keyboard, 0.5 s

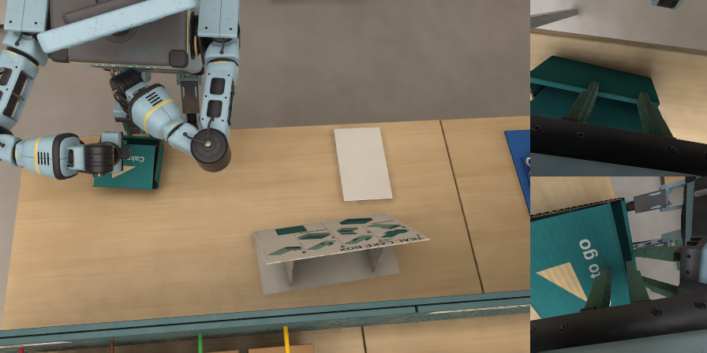R -366 1235 581, 1 84 54, 3 -54 84, 22. L -328 1269 650, -1 98 -21, 100 0 -4, 56. Base. Camera 2090, 5 93 37, 100 -5 0

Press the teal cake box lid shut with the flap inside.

R> f7 w10 x1
